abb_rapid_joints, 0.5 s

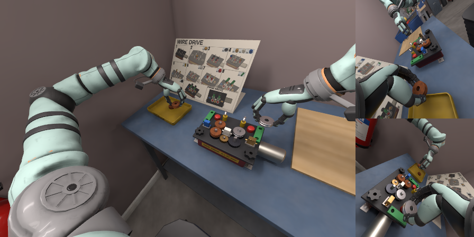R joints 96 48 -55 98 124 -83 14, 508 1 144, 1 0 -100, 16 99 0, 29, tips 12 17 104, 20 58 105, 6 59 105. L joints 66 94 -43 102 146 -78 -20, 501 318 107, -1 -1 -100, -41 91 0, 29, tips 12 -18 104, 20 -60 106, 5 -60 105. Torso joints 160. Base. Camera 191 52 415, 54 47 -70, 55 -83 -13
T_ROB_R: MoveAbsJ [96.5,47.9,-54.9,97.7,123.8,-82.6,14.0], vmax, fine, tool0;
T_ROB_R: g_MoveTo 29.2;
T_ROB_R: Set_thumb [12.4,16.6,104.4];
T_ROB_R: Set_index [20.5,57.7,104.9];
T_ROB_R: Set_middle [5.6,58.9,105.5];
T_ROB_L: MoveAbsJ [65.8,93.8,-42.7,101.8,145.8,-78.1,-20.1], vmax, fine, tool0;
T_ROB_L: g_MoveTo 29.3;
T_ROB_L: Set_thumb [12.4,-18.1,104.4];
T_ROB_L: Set_index [19.9,-60.2,105.8];
T_ROB_L: Set_middle [5.3,-59.7,105.2];
Set_torso [160.1];
Set_base [0.0,0.0,0.0];

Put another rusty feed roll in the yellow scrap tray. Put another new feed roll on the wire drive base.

T_ROB_R: MoveAbsJ [97.4,39.3,-55.2,99.3,126.3,-83.4,8.8], vmax, fine, tool0;
T_ROB_R: g_MoveTo 14.2;
T_ROB_R: Set_thumb [13.9,37.4,99.3];
T_ROB_R: Set_index [19.0,48.3,102.2];
T_ROB_R: Set_middle [5.2,48.1,101.5];
T_ROB_L: MoveAbsJ [55.4,98.7,-43.5,94.4,143.0,-66.8,-25.7], vmax, fine, tool0;
T_ROB_L: g_MoveTo 14.3;
T_ROB_L: Set_thumb [14.0,-38.8,98.5];
T_ROB_L: Set_index [18.4,-48.4,103.2];
T_ROB_L: Set_middle [5.1,-50.1,102.0];
Set_base [-0.2,-0.1,0.0];
